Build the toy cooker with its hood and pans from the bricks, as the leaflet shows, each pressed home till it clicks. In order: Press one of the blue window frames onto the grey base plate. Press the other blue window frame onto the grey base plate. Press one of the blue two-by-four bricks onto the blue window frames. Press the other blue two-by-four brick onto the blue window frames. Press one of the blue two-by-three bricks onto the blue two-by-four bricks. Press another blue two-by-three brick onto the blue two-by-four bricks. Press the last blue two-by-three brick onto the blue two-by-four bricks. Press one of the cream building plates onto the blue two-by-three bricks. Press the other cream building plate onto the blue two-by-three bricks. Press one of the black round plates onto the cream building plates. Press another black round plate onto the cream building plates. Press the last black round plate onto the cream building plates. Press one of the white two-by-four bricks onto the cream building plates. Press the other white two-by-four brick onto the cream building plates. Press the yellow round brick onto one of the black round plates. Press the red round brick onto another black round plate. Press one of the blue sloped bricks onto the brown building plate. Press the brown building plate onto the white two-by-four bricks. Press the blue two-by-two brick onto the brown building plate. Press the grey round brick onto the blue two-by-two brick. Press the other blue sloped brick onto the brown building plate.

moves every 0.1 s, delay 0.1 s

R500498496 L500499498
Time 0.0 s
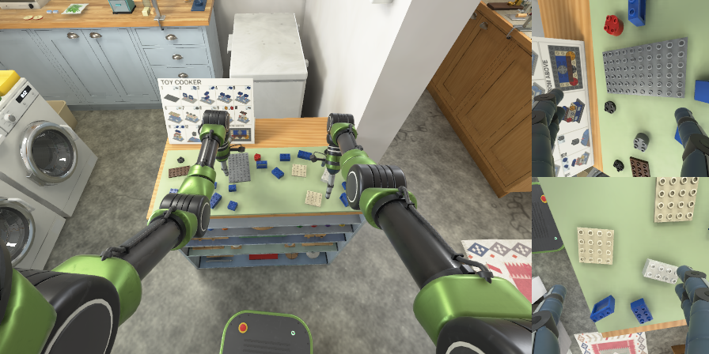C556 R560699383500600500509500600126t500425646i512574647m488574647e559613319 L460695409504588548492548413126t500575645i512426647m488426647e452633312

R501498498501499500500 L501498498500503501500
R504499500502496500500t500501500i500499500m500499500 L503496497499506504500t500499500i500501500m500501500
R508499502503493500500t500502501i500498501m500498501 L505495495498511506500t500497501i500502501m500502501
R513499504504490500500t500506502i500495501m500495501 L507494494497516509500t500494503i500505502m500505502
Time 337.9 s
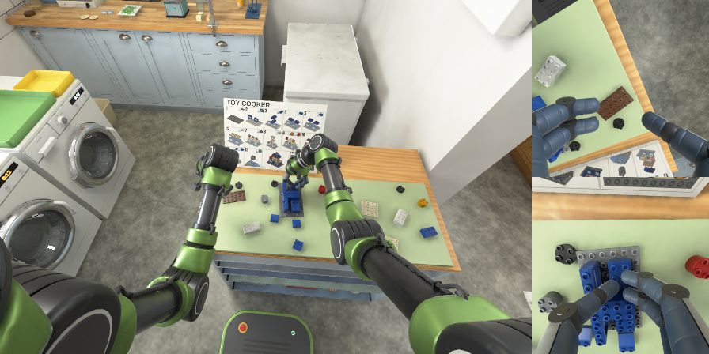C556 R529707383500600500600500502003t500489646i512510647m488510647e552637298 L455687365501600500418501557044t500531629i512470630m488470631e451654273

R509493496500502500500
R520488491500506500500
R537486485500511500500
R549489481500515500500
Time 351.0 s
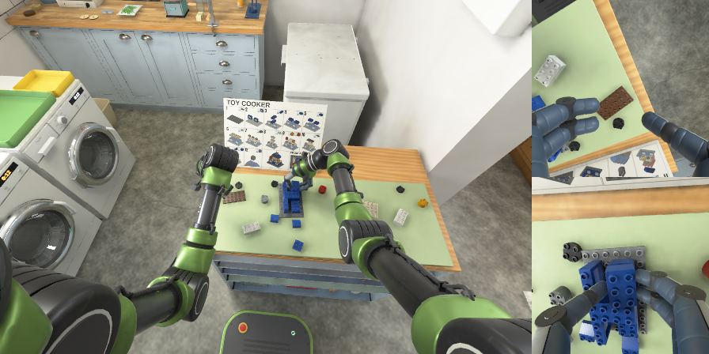C556 R530709382481598500598519500033t500476646i512525647m488526647e557637297 L455687364501600500418501557044t500531629i512470630m488470631e451654273

hold
Ri500500499
R501499499
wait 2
R500498498
R499493499500500497500
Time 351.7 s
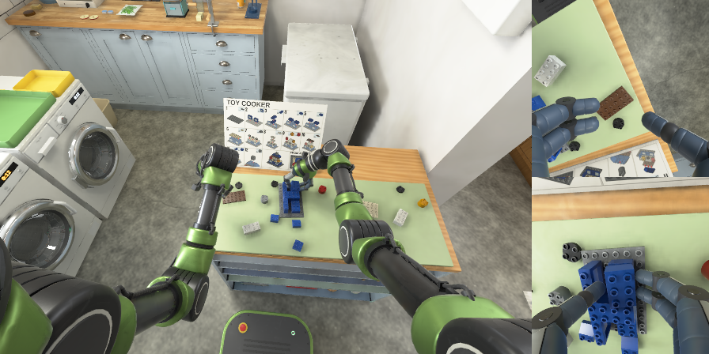C556 R531709382481598500598519500035t500474645i512526646m488526647e557637297 L455687365501600500418501557044t500531629i512470630m488470631e451654273

R498488499500499494500
R498482499501499491500
R497481498501499489500t500504500i500496500m500495499
R497486497500499488500t500505500m500494499
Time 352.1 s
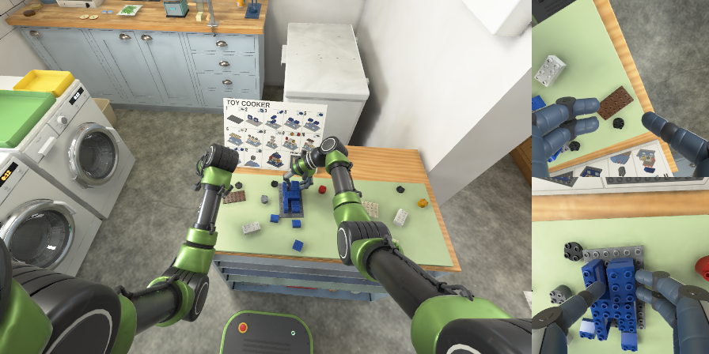C556 R530705382487599500599513501035t500474645i512526646m488526647e555638296 L455687364501600500418501557044t500531629i512470630m488470631e451654273

R497492498500499488500i500496500m500495500
Rt500505500i500496500m500496500
R499499499500500495500t500505500i500496500m500496500
Rt500505500i500496500m500495500
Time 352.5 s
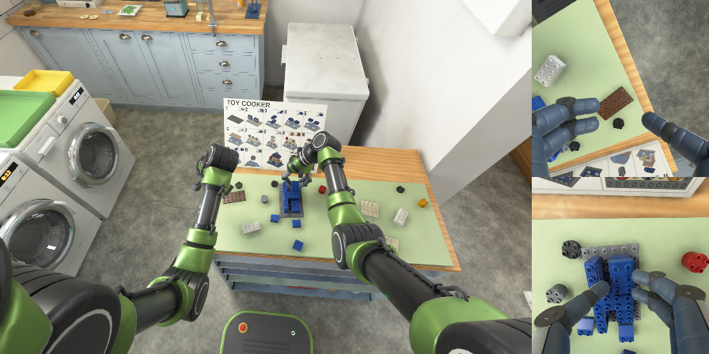C556 R530703382499600500600501502025t500479645i512521646m488520646e553639295 L455687365501600500418501557044t500531629i512470630m488470631e451654273

Rt500505500i500496500m500496500
Rt500505500i500496500m500496500
Rt500505500i500496500m500495500
Rt500504500i500496500
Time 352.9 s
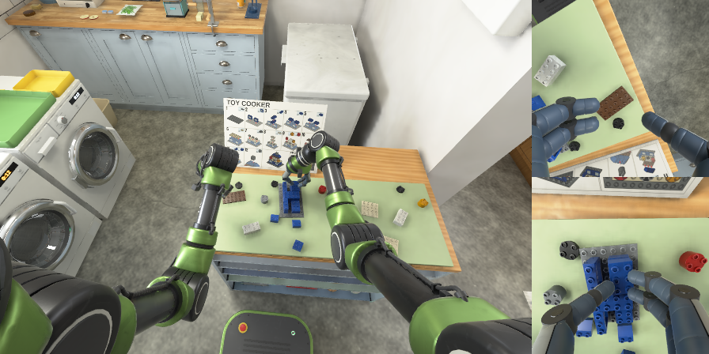C556 R530703381501600500600499501014t500485645i512517646m488515646e552639295 L455687365501600500418501557044t500531629i512470630m488470631e451654273

Ri500496500m500496500
Ri500496500
Rt500501500i500499500m500499500
Rt500505498i500498499m500497499
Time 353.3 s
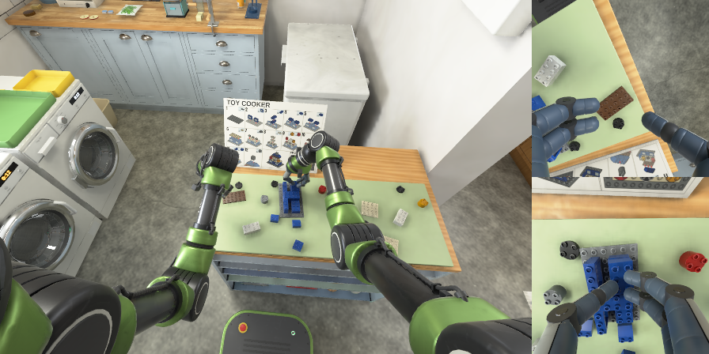C556 R530703382501600500600499502005t500489645i512512646m488511646e552639295 L455687365501600500418501557044t500531629i512470630m488470631e451654273

Rt500501500i500499500m500499500
Rt500503499i500497499m500497499
Rt500505498i500495499m500496499
Rt500498501i500499501m500501501
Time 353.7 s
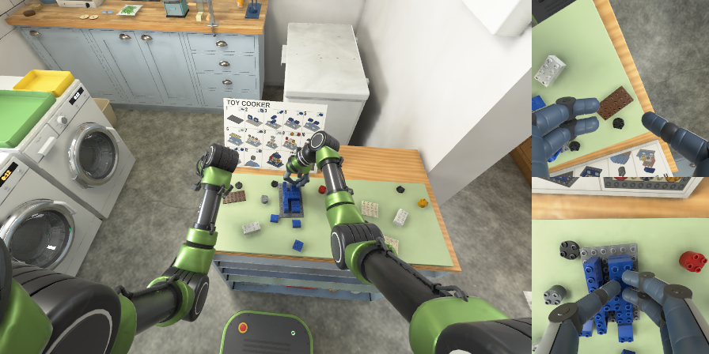C556 R530703382501600500600499502000t500492644i512510646m488508646e552639295 L455687365501600500418501557044t500531629i512470630m488470631e451654273

Rm500502501
hold
hold
R501501499
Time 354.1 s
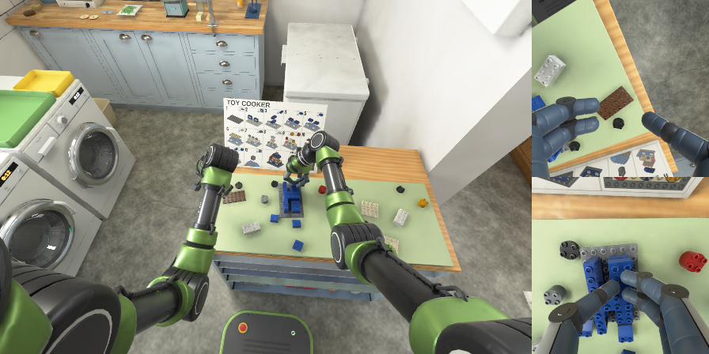C556 R530703381501600500600499502002t500490645i512509647m488509647e552639295 L455687365501600500418501557044t500531629i512470630m488470631e451654273

R502502499
R502504499
R501505499
R499505499
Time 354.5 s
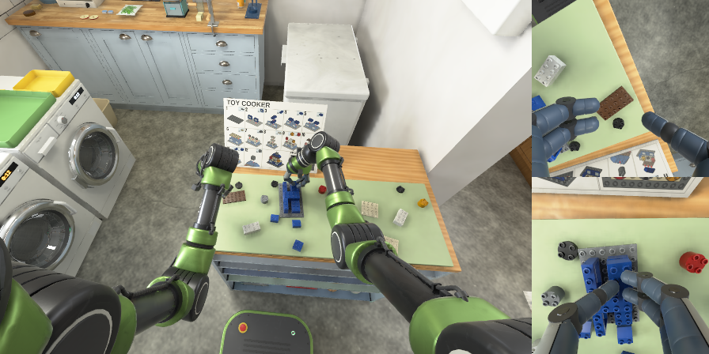C556 R530704382501600500600499502003t500489646i512509647m488509647e553638296 L455687365501600500418501557044t500531629i512470630m488470631e451654273

R499505498
R499507498
R499509498
R499512498
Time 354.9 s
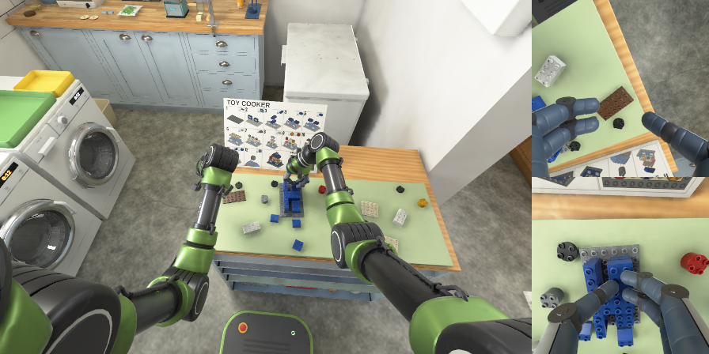C556 R530705382501600501600499501003t500489646i512509646m488509646e552638297 L455687365501600500418501557044t500531629i512470630m488470631e451654273

R499514499i500501500m500501501
R499514499
R499516498i500502501
R499516498m500502502
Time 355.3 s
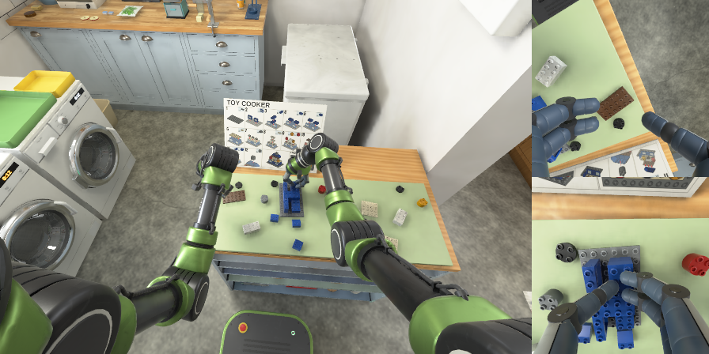C555 R530706383501600501600499501002t500489645i512509645m488508645e552638298 L455687365501600500418501557044t500531629i512470630m488470631e451654274

R499515498i500502502
R500510499t500502499i500501501m500501501
R500503499t500505498i500498500m500499500
R500494499t500506498m500498500
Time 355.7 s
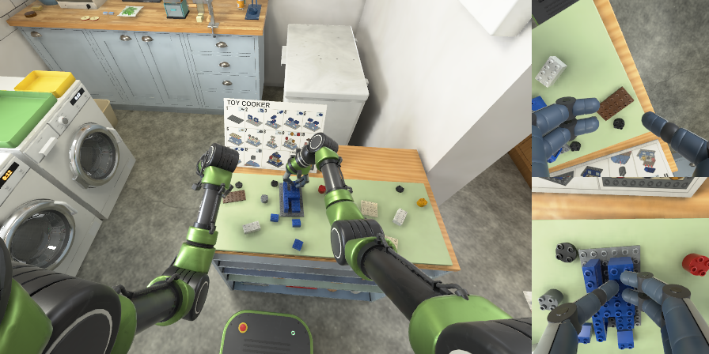C555 R530706384501600501600499502002t500489645i512509645m488509645e552637299 L455687366501600500418501557044t500531629i512470630m488470631e451654275

R500487498t500507498i500497500
R500485498t500505498
R500488496t500495502i500503502m500502502
Ri500503501
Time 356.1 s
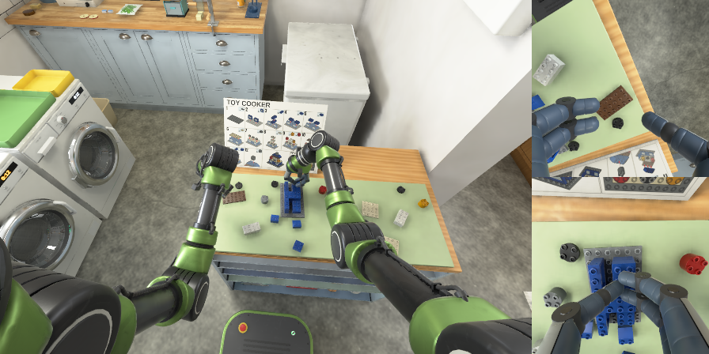C556 R530702382501600500600499501000t500495644i512507646m488508646e552638295 L455687364501600500418501557044t500531629i512470630m488470631e451654272

Rm500502501
hold
hold
hold
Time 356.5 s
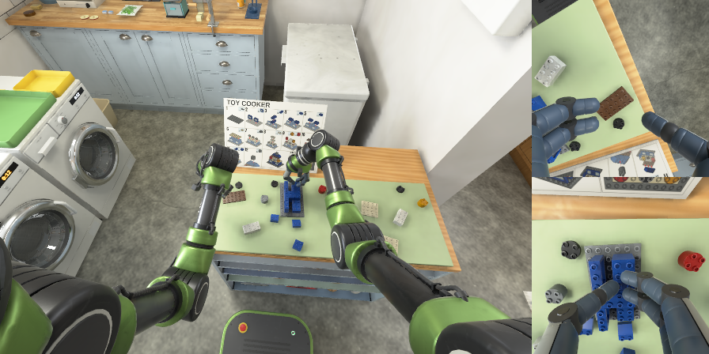C556 R530702382501600500600499502003t500490646i512509646m488509647e552638296 L455687365501600500418501557044t500531629i512470630m488470631e451654273

L500499499
R500494498e500493502 L500494498e500494501
R500486498e500485502 L500486498e500486501
R500478498e500476503 L500478498e500478502
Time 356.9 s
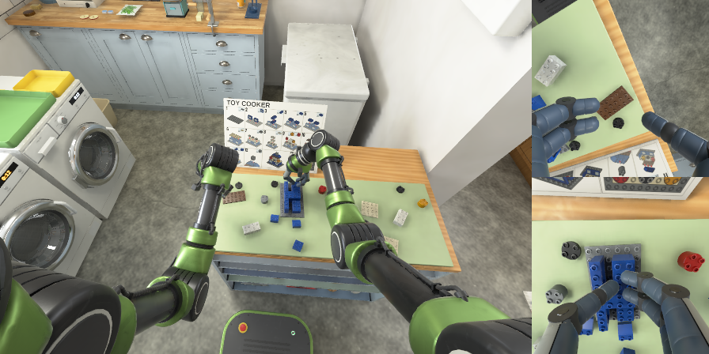C556 R530702382501600500600499502003t500490646i512509646m488509647e552638295 L455687364501600500418501557044t500531629i512470630m488470631e451654273

R500476499e500473503 L500476499e500475502
R501479499e500477503 L500480499e500479502
L500488499
hold
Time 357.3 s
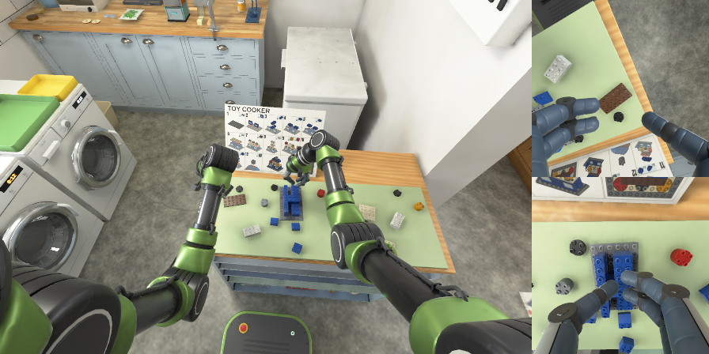C556 R530702382501600500600499502003t500490646i512509646m488509647e552638296 L455687365501600500418501557044t500531629i512470630m488470631e451654273

R500498499
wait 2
R501499498t500499500i500501500m500501500
R509501494500499500500t500491500i500509500m500509500
R520503489500497500500t500483500i500517500m500517500
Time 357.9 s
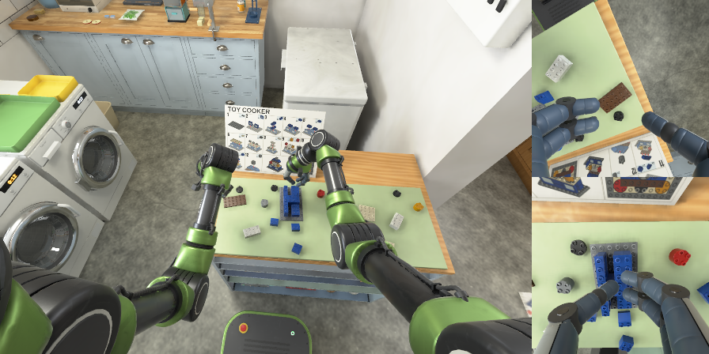C556 R530702382501600500600499502004t500489646i512510646m488510647e553639295 L455687364501600500418501557044t500531629i512470630m488470631e451654273

R535505481500495500500t500482500i500518500m500518500
R548508475500493500500
R555511472500490500500
R558514471499488500500
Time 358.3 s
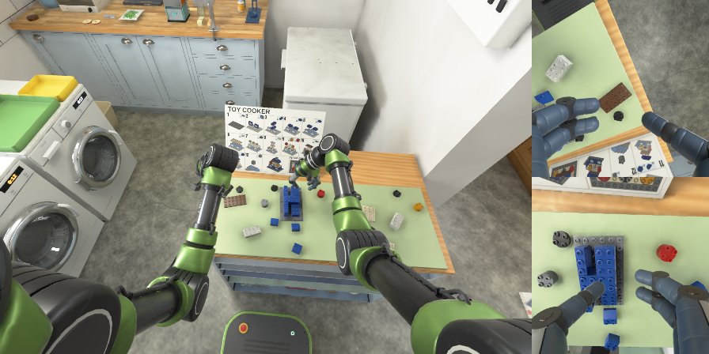C556 R540704377501600500600499506039t500471646i512527646m488527647e556642291 L455687364501600500418501557044t500531629i512470630m488470631e451654273

R559516472499486500500
R560517473499485500500
R559520473500482500500
R556522474500480500500
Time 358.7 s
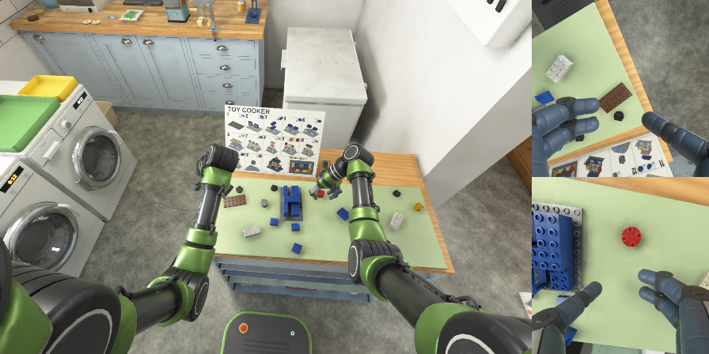C556 R559709368500600500598500521043t500469646i512529646m488529647e563644287 L455687365501600500418501557044t500531629i512470630m488470631e451654273

R548522476500477500500
R538521480499477499500
R526517486499480499500
R516513491499484499500
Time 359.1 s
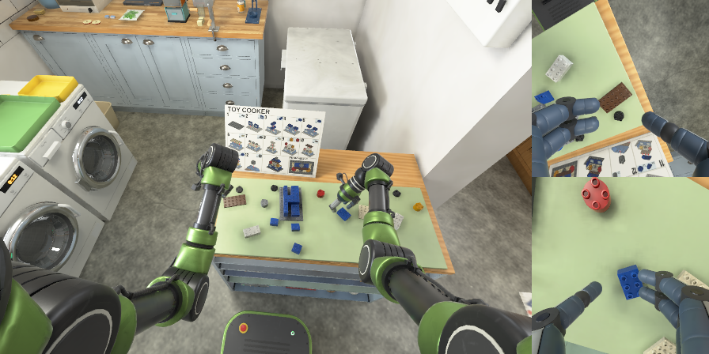C556 R576717360499600501589500545043t500469646i512529646m488529647e569644286 L455687365501600500418501557044t500531629i512470630m488470631e451654273

R508507495500490500500
R503503497
hold
hold
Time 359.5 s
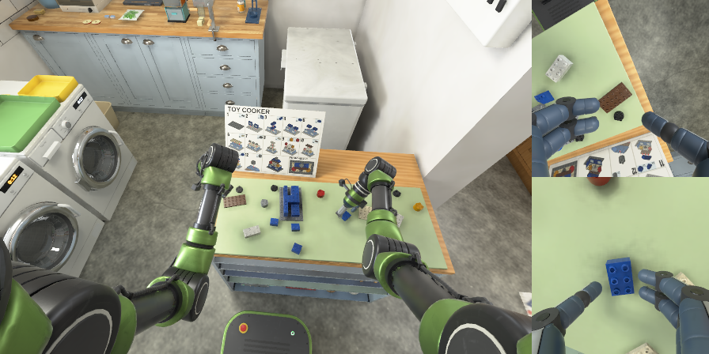C556 R581720358499600500582500557043t500469646i512529646m488529647e571642288 L455687364501600500418501557044t500531629i512470630m488470631e451654273

hold
R499506500500499499500
R498512501500498498500
R497514500
R498511500501499499500
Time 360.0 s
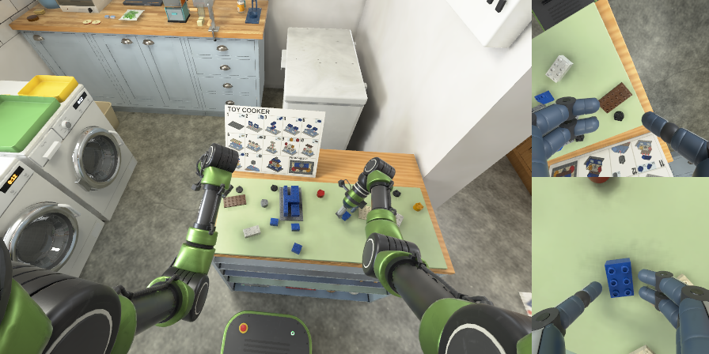C556 R580723359501600500581500559043t500469646i512529646m488529647e571641290 L455687365501600500418501557044t500531629i512470630m488470631e451654273

R498508499
R499505499
hold
hold
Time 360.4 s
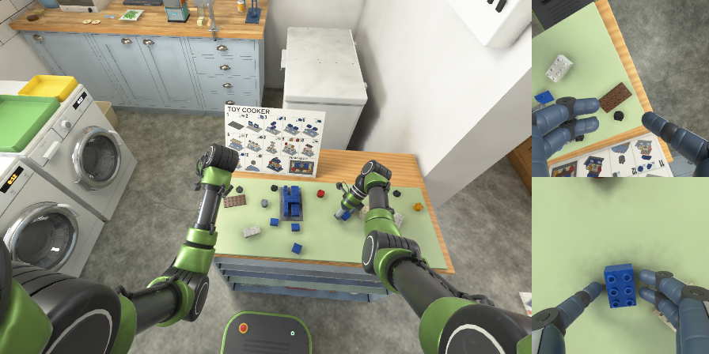C556 R580726359501600500581499559043t500469646i512529646m488529647e571641290 L455687364501600500418501557044t500531629i512470630m488470631e451654273

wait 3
R499499499
hold
hold
Rt500505500i500495500m500495500
hold
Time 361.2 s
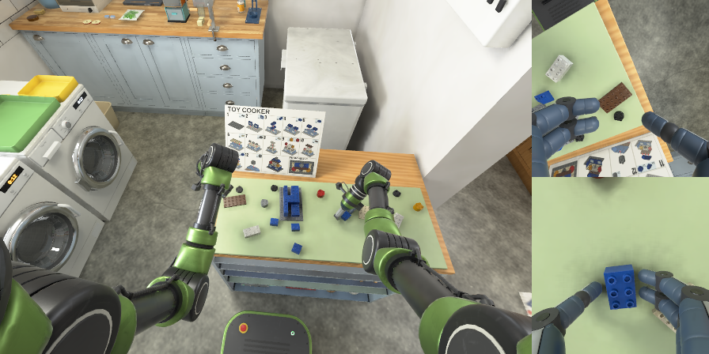C556 R580726359501600500581499559041t500470646i512528646m488528647e571641290 L455687365501600500418501557044t500531629i512470630m488470631e451654273

Rt500505500m500495500
Rt500506500i500496500m500495500
Rt500505500i500496500m500495500
Rt500506500i500496500m500495500
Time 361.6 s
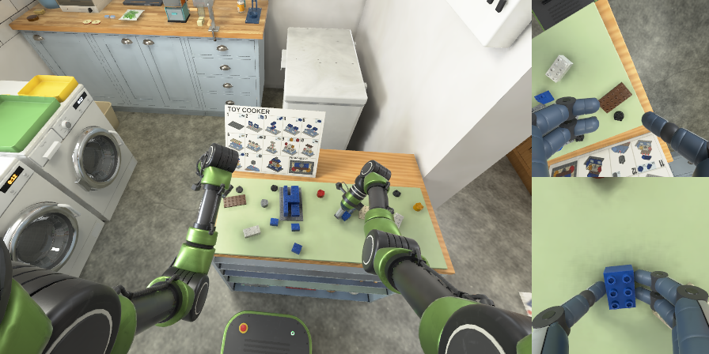C556 R580726359501600500581499559029t500477646i512523646m488523647e571641290 L455687364501600500418501557044t500531629i512470630m488470631e451654273

Rt500502499i500500501m500499499
Rt500505498i500498499m500497499
Rt500508497i500495498m500494498
Rt500507498
